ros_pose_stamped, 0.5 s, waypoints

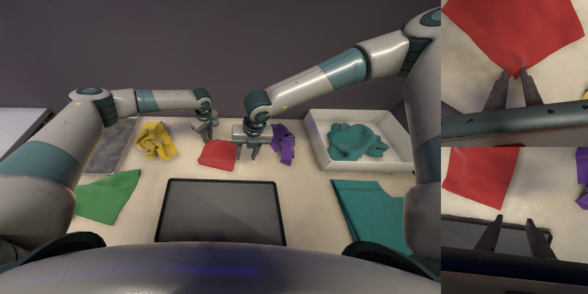R 460 -90 130, 0 0 -100, 0 -100 0, 50. L 631 86 15, 1 -2 -100, -75 66 -2, 27. Base. Camera 127 2 679, 56 2 -82, 3 -100 0
right_pose: {position: {x: 0.4602, y: -0.0902, z: 0.1297}, orientation: {x: -1.000, y: 0.002, z: 0.000, w: 0.001}}
right_gripper: {position: 0.0498}
left_pose: {position: {x: 0.6311, y: 0.0858, z: 0.0146}, orientation: {x: -0.415, y: 0.910, z: -0.011, w: 0.001}}
left_gripper: {position: 0.0269}
base: {forward: 0.0000, left: 0.0000, turn_left: 0.000}

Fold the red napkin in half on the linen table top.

right_pose: {position: {x: 0.4605, y: -0.0900, z: 0.1296}, orientation: {x: -1.000, y: 0.002, z: 0.000, w: 0.002}}
left_pose: {position: {x: 0.6310, y: 0.0867, z: 0.0216}, orientation: {x: -0.414, y: 0.910, z: -0.008, w: 0.003}}
left_gripper: {position: 0.0260}
base: {forward: -0.0001, left: 0.0001, turn_left: 0.000}
